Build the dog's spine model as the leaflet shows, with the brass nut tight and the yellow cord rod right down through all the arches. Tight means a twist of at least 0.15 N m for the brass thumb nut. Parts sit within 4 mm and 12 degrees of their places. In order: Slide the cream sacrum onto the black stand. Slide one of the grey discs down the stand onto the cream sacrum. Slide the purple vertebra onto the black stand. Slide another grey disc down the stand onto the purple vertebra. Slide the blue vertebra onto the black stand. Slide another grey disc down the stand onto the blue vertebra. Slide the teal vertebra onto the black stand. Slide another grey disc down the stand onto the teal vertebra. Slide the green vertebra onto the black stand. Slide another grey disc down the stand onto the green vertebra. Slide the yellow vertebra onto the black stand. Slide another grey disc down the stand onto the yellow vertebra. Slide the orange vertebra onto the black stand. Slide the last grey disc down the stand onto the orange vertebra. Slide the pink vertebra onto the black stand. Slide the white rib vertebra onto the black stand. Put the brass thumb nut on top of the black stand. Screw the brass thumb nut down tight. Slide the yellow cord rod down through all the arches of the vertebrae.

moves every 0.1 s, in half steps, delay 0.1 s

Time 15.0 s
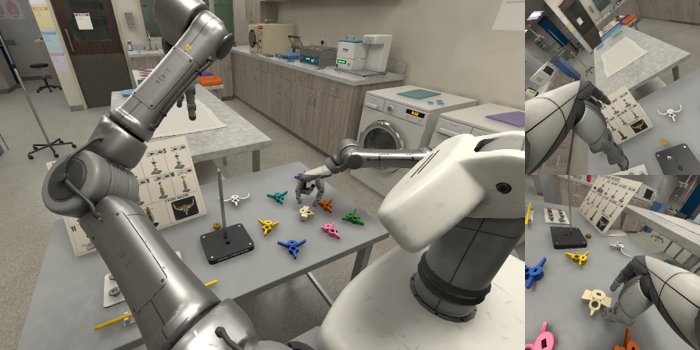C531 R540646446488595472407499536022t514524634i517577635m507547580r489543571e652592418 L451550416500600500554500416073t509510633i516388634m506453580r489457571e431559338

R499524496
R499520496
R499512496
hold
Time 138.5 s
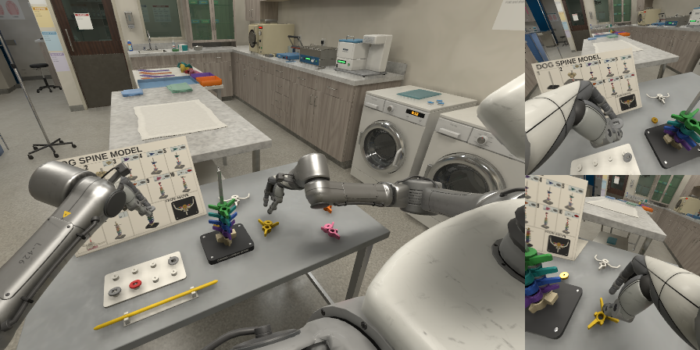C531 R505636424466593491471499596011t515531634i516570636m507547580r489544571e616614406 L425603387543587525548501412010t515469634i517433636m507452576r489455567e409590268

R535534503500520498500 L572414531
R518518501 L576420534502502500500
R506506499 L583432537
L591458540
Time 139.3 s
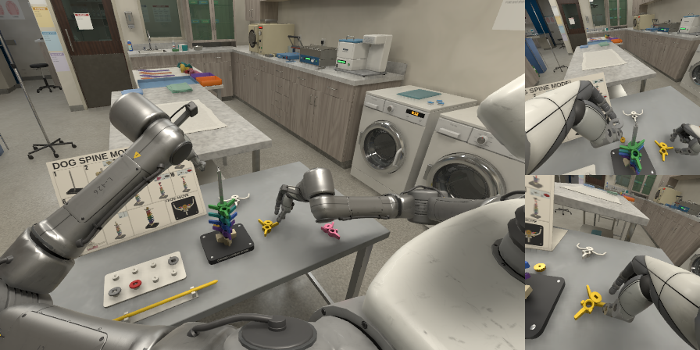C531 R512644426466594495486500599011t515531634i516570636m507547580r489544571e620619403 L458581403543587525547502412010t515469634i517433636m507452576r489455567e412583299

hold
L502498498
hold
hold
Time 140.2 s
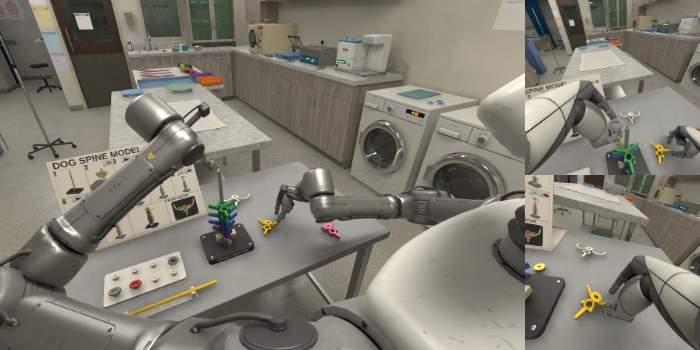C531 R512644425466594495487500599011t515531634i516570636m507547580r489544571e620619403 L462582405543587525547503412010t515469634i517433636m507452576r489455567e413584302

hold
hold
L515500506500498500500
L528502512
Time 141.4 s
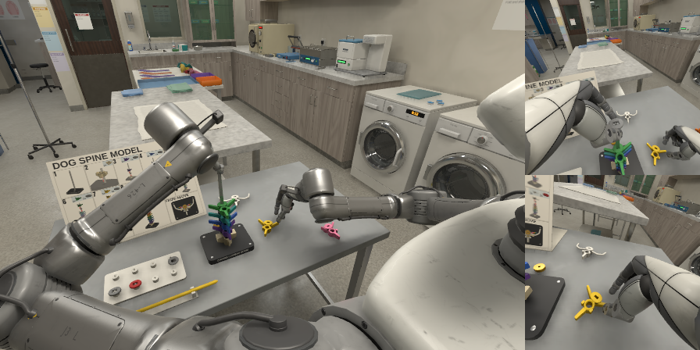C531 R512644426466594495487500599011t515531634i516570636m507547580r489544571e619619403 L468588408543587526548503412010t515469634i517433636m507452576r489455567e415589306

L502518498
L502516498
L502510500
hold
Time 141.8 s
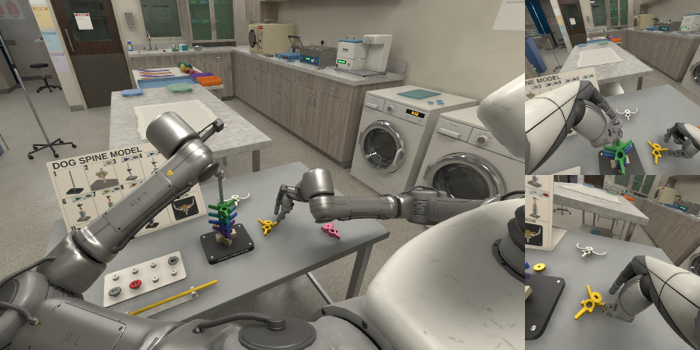C531 R512644426466594495487500599011t515531634i516570636m507547580r489544571e619619403 L468591408543587526548503412010t515469634i517432636m507452576r489455567e416591305

hold
hold
R502510498 L502512498
R500524498 L502532498
R500530498 L502556498
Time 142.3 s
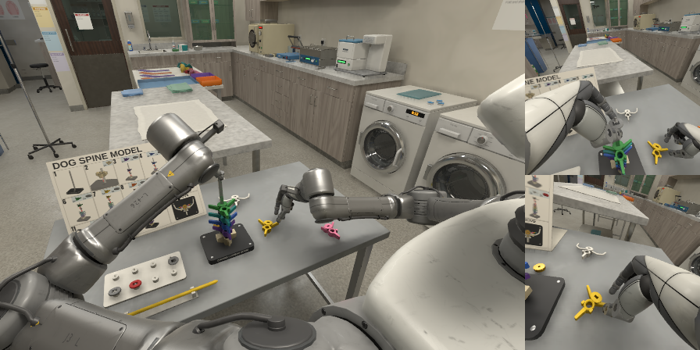C531 R512646425466594495487500599011t515531634i516570636m507547580r489544571e619621402 L468593408543587526548503412010t515469634i517432636m507452576r489455567e416593304

R500528500 L502570498
R500524500 L502576498
R500520498 L502570498
R502512498 L502552498e508528487
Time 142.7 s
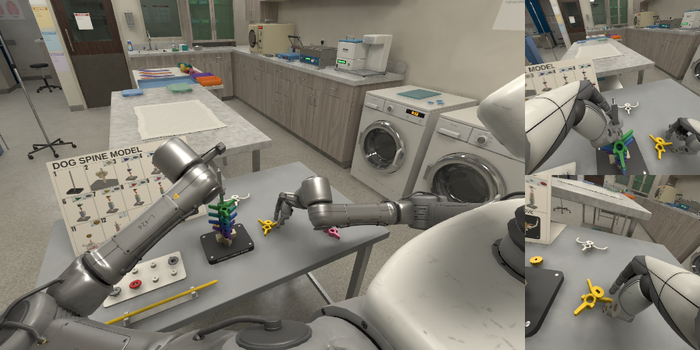C531 R512651426466594495487500599011t515531634i516570636m507547580r489544571e620623401 L468606408543587526548503412010t515469634i517432636m507452576r489455567e417601301

L502534500
L502522498
L502514498
L502506498
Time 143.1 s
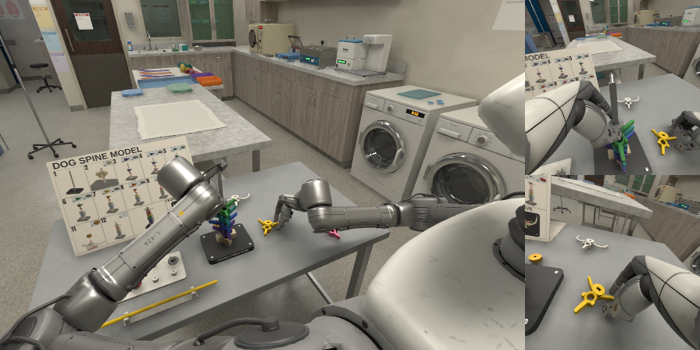C531 R512653426466594495487500599011t515531634i516570636m507547580r489544571e620624400 L468615408543587526548503412010t515469634i517432636m507452576r489455567e419605299

hold
hold
Rt501504500i501496500 L502498500t501498500i500502500
Rt501506500i501494500 Lt500501500i500501500
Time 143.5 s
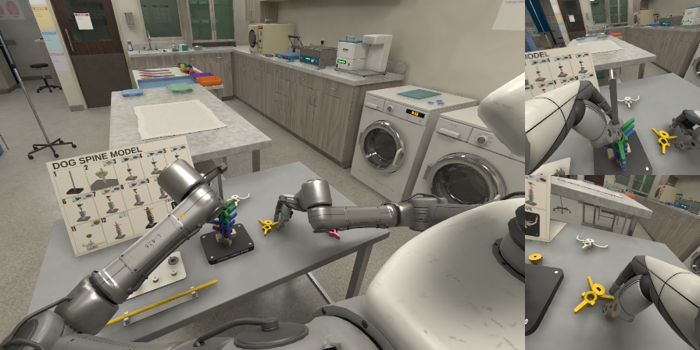C531 R512653426466594495487500599011t515532634i516569636m507547580r489544571e620624400 L468616408543587526548503412010t515469634i517432636m507452576r489455567e419606298

Ri501494500 Li500499500
Rt501505500i501494500
Rt501504500i501494500 L502498498t500501500i500499500
Rt501504500i500494500 Li500498500
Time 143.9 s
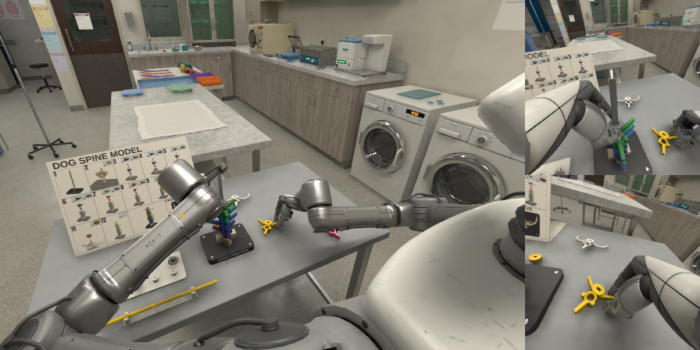C531 R512653426466594495487500599001t516538634i518563636m507547580r489544571e620624400 L468616408543587526548503412012t515470634i517431636m507452576r489455567e419606298

Rt501504500i500494499 Lt500505500i500495500
Rt501507498i501491497 Li499494500m500500502r500501502
Rt503524490i505476489m500500497r500500497 Lt500503500r500501503
Rt505537480i508464478 Lm500500502r500501503
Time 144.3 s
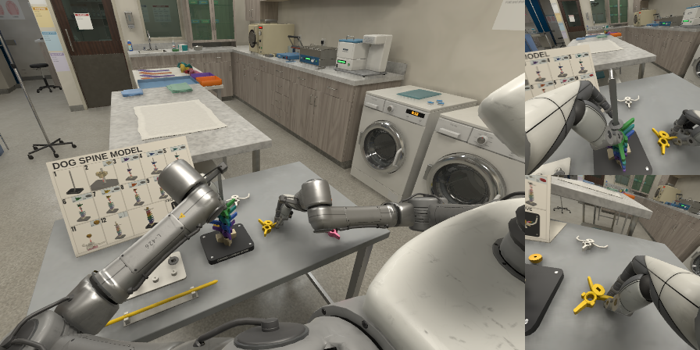C531 R512653426466594495487500599000t517540635i518558636m507547580r489544571e620624400 L468616408543587526548503412018t515474634i516427636m507453576r489456568e419606298

Rt506541477i509461475m500500496r500500497 Lm499500502r500500502
Rt505541477i509460475m500500497r500500497
Rt505540477m500500497r500500497 Lm500500502r500500501
Rt505540477i509460474m500500497r500500497
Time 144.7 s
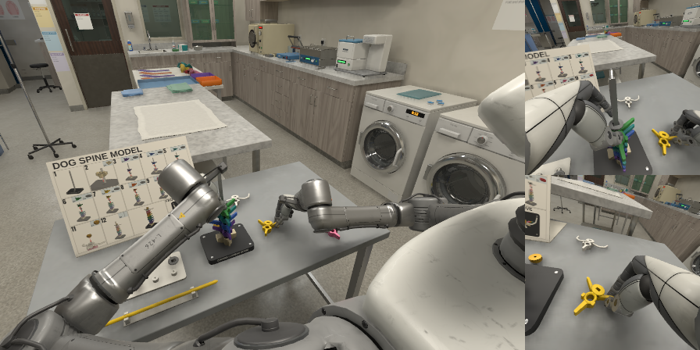C531 R512653426466594495487500599000t517542634i518557635m507547576r489544567e620624400 L468616408543587526548503412019t514474634i516424636m507453579r489456571e419606298

R502492500t505539478m500500497r500501497
R502482500t505539478m500500497r500501497
R502474498t505539478m500500497r500501497
R500472498t505539478m500500497
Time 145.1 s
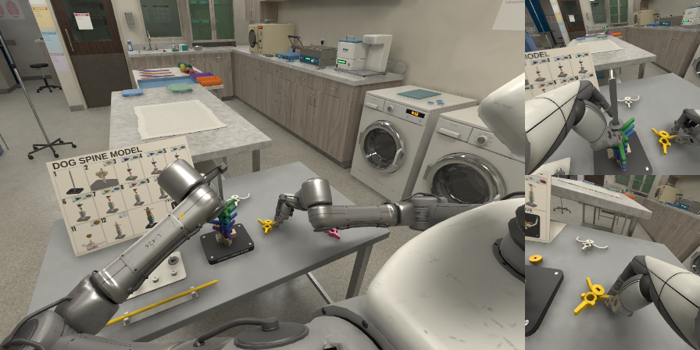C531 R512651426466594495487500599000t517543634i518558636m507548571r489545563e620623401 L468616408543587526548503412019t514474634i516424636m507453580r489457571e419606298

R500478498t505539478m500501497r500501498
Rt505539478
R502496500t505539478r500501499
Rt505539478
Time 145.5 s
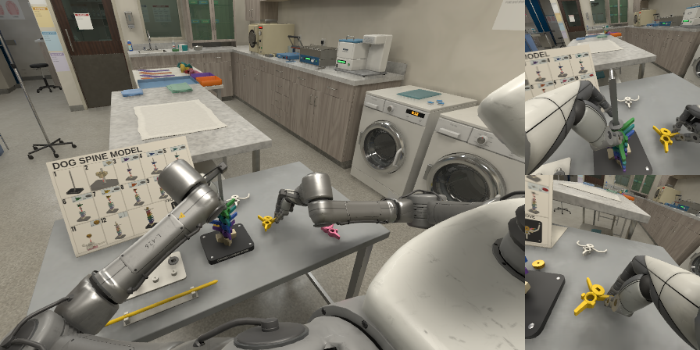C531 R512648425466594495487500599000t517543634i518557636m507549568r489546560e619622401 L468616408543587526548503412019t514474634i516424636m507453580r489457571e419606298

Rt505539478
R502488498t504539478e499490508 L500488498
R502470498t504539478 L500472498
R495444497500496500500t504539478 L482462489
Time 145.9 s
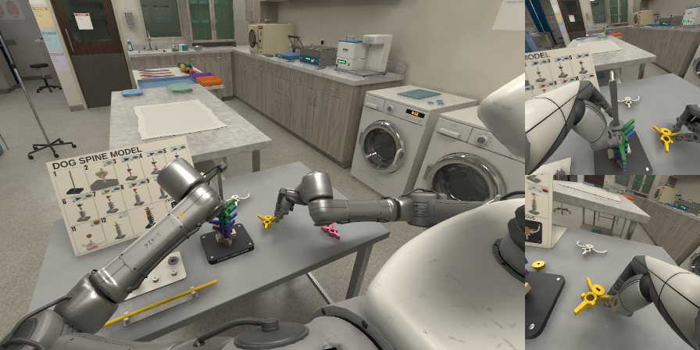C531 R512646425466594495487500599000t517543634i518557636m507549568r489546560e619621402 L467615408543587526548503412020t514474634i516424636m507453580r489457571e419606298

R487422494500488500500t504539478 L453464471
R478406491502482502500t504539478e481446531 L430484454t500501500i500499500
R474398488502478502500t504539478 L422510444500500500500
R474398488502478500500t504539478 L422530440
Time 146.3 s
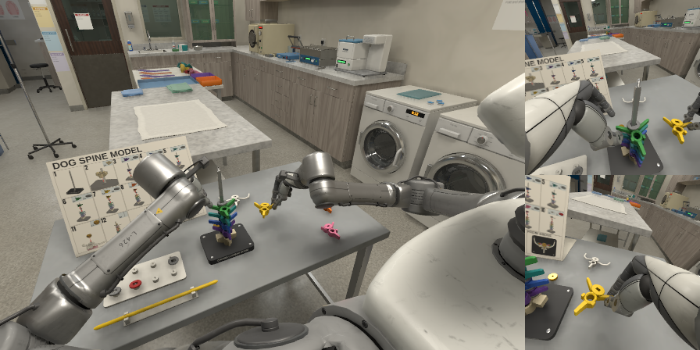C531 R508630424466594493478499597000t517543634i518557636m507549568r489546560e616613407 L456610401542587526548503412020t514475634i516424636m507453580r489457571e414600291

R474398488502478500500t504539478 L425540439
R474396490500476502500t504539478 L425542439498500500500
R474398490500476502500t504539478e474436524 L427542439
R476398490500478502500t504539478e473432522 L429544438
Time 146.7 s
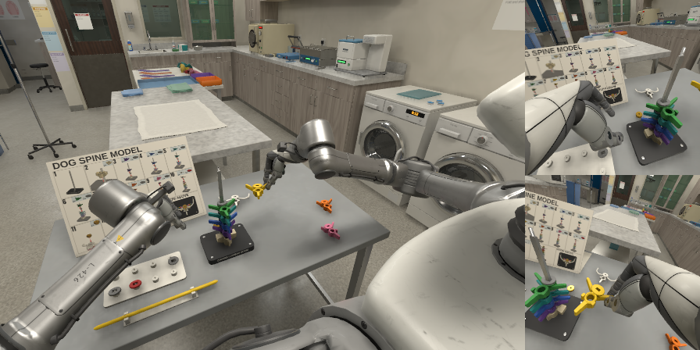C531 R502608422467594488461498592000t517543634i518557636m507549568r489546560e611601413 L440619388543587526548502412021t514475634i516423636m507453580r489457571e411598270

R476398488502478502500t504539478e475432520 L429544436
R474398488502476502500t504539478 L427544439498498498500
R472398490502476502500t504539478i509459473 L427542439
R460416490500476502500t504539478 L427542439e503462445
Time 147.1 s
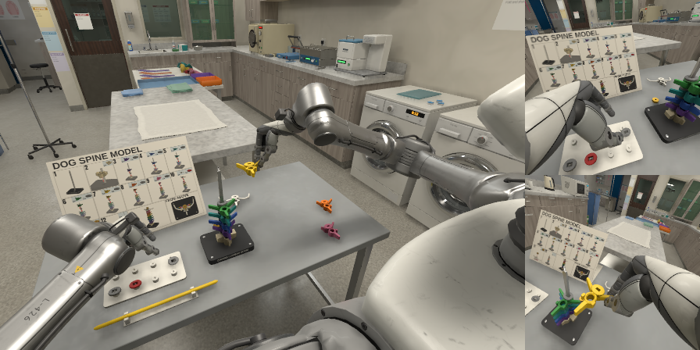C531 R496587419469594484446496584000t517543634i518557636m507549568r489546560e605586417 L425629375543587525549501413021t514475634i516423636m507453580r489457571e412593252

R437448488501476504500t504539478 L427544439
R429478489501480504500t504539478 L430546442
R442496493502486502500t504539478 L435552446498500500500
R467504497502492502500t504539478 L448550454
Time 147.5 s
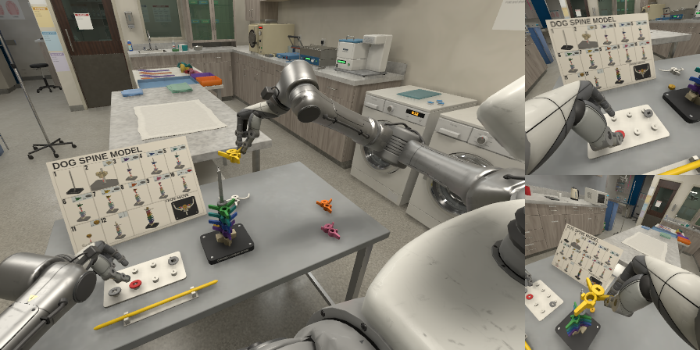C531 R482578417472594480433496574000t517543634i518557636m507549568r489546560e591577417 L407640361543587525549501413021t514475634i516423636m507453580r489457571e413584239

Rt504539478 L466538467
Rt504539478 L483522480
R506498499500500502500t504539478 L494508491
Rt504539478
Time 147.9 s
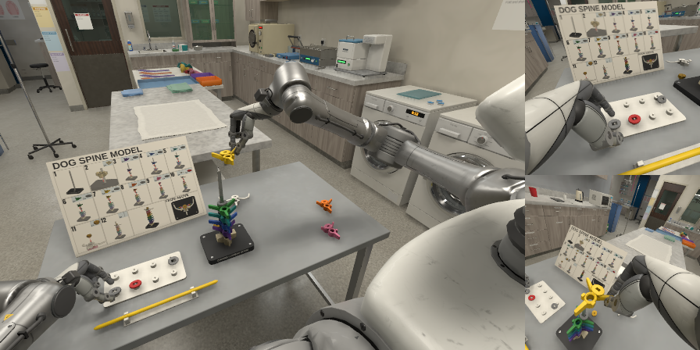C531 R480578417471594480432495573000t517543634i518557636m507549568r489546560e590577417 L402646356543587525549500413021t514475634i516423636m507453580r489457571e414584237

Rt504539478 L502498500500500500500
Rt504539478
Rt503539478
R497500492t503539478
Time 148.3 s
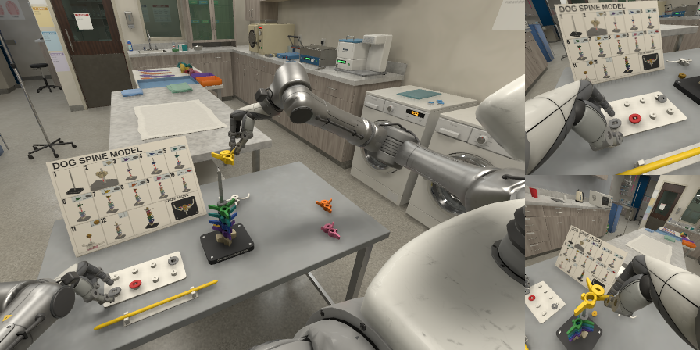C531 R480578417471594480432494573000t517543634i518557636m507549568r489546560e590578417 L402646356544587525549500413021t514475634i516423636m507453580r489457571e414584237

R485502482500502502500t503539478
R478506477502502502500t503539478
R480510479t503539478
R490516485t503539478
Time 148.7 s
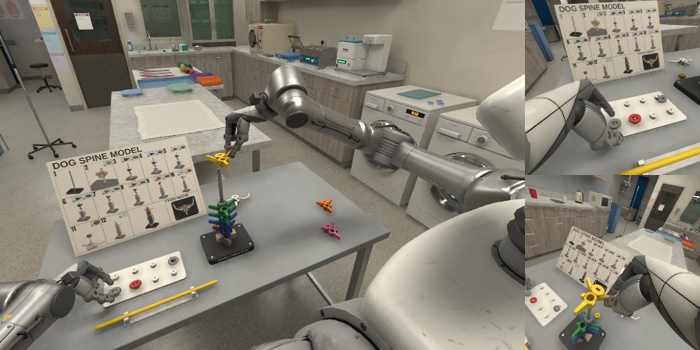C531 R476580413470594481432493573000t517543634i518557636m507549568r489546560e586578416 L402646356543587525549500413021t514475634i516423636m507453580r489457571e414584237

R499520494500502500500t503539478
R504522497t503539478
R504524497t503539478
R502522498t503539478
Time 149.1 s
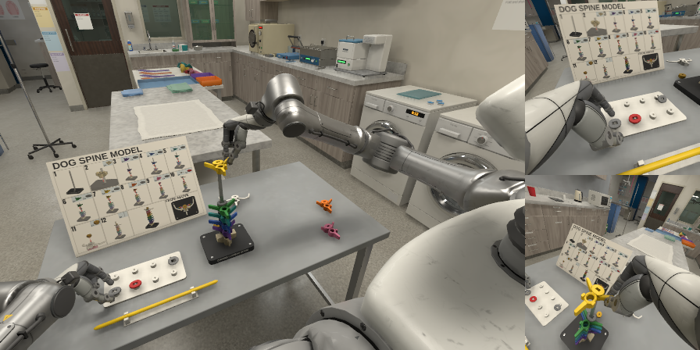C531 R476585412470594481433493574000t517543634i518557636m507549568r489546560e586582415 L402646356543587524549500413021t514475634i516423636m507453580r489457571e414584237

R502518500t503539479
R504512499t503539479
Rt503539479
Rt503539478
